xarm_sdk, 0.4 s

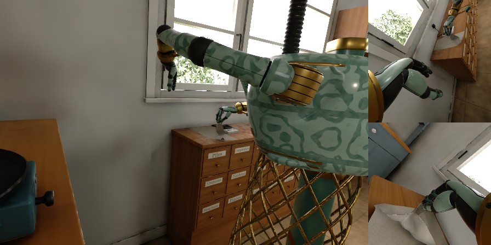R 247 -463 853, 47 5 -88, 88 10 47, 0, tips 12 33 105, 19 40 105, 5 41 106. L 432 -104 1035, 0 1 -100, -9 100 1, 46, tips 13 -9 105, 17 -69 105, 3 -69 105. Camera 217 682 1088, 19 -96 -22, -98 -21 7
right.set_servo_cartesian([247.3, -463.5, 852.8, 151.9, 0.3, 96.2])
right.set_gripper_position(0)
right.move_thumb(12.5, 32.9, 105.1)
right.move_index(19.2, 40.4, 105.0)
right.move_middle(5.4, 41.3, 106.3)
left.set_servo_cartesian([431.9, -103.7, 1035.0, 179.6, 0.0, -174.9])
left.set_gripper_position(490)
left.move_thumb(12.8, -9.5, 105.0)
left.move_index(17.4, -68.5, 105.3)
left.move_middle(3.4, -68.5, 105.0)

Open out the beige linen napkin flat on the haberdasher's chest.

right.set_servo_cartesian([291.9, -431.3, 863.4, 162.4, 0.2, 107.4])
right.move_thumb(14.1, 52.5, 97.6)
right.move_index(16.4, 27.7, 99.4)
right.move_middle(4.0, 33.7, 102.3)
left.set_gripper_position(488)
left.move_thumb(13.0, -9.6, 105.0)
left.move_index(17.4, -68.4, 105.3)
left.move_middle(3.4, -69.4, 105.5)
